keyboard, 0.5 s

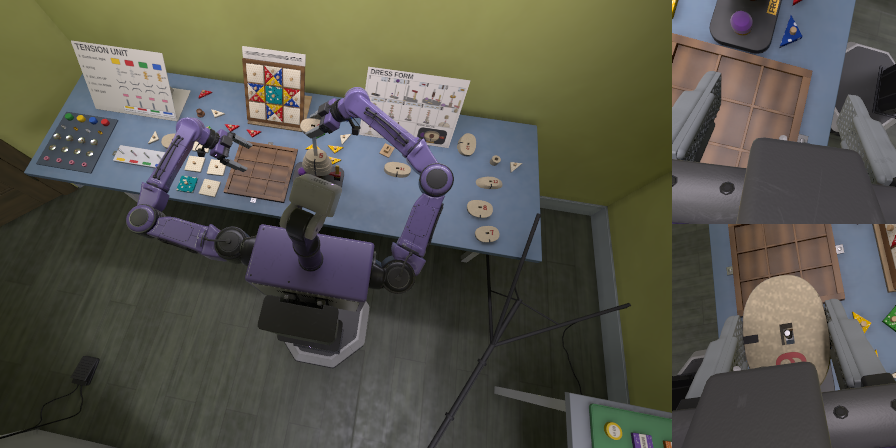R -87 963 737, -70 70 13, 18 0 98, 62. L -347 1083 689, 70 71 -6, -9 1 -100, 92. Base. Camera 1331, -1 93 36, 100 1 0

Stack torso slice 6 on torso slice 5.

R> f76 x10
